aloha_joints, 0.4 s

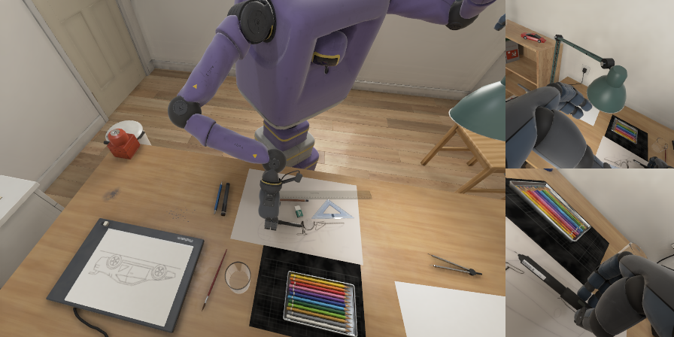R joints 26 62 -50 107 17 -74 94, 443 -424 55, 0 -1 -100, 72 -69 1, 8, tips 17 27 105, 26 51 107, 7 51 107. L joints 85 33 -35 110 81 -87 88, 469 80 555, -15 -78 -61, -98 6 17, 83, tips 17 11 104, 26 -92 107, 7 -92 107. Torso joints 360. Camera 679 -643 737, -52 33 -79, 55 84 -1
[1.478, 0.570, -0.614, 1.922, 1.420, -1.524, 1.543, 1.00, 0.017, 0.011, 0.104, 0.026, -0.092, 0.107, 0.007, -0.092, 0.107, 0.446, 1.085, -0.873, 1.874, 0.296, -1.286, 1.636, 0.10, 0.017, 0.027, 0.105, 0.026, 0.051, 0.107, 0.007, 0.051, 0.107, 0.360]

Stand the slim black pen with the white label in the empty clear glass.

[1.478, 0.571, -0.614, 1.922, 1.420, -1.523, 1.543, 1.00, 0.017, 0.011, 0.104, 0.026, -0.092, 0.107, 0.007, -0.092, 0.107, 0.544, 1.118, -0.880, 1.928, 0.323, -1.431, 1.449, 0.00, 0.018, 0.042, 0.100, 0.026, 0.039, 0.102, 0.007, 0.045, 0.104, 0.360]
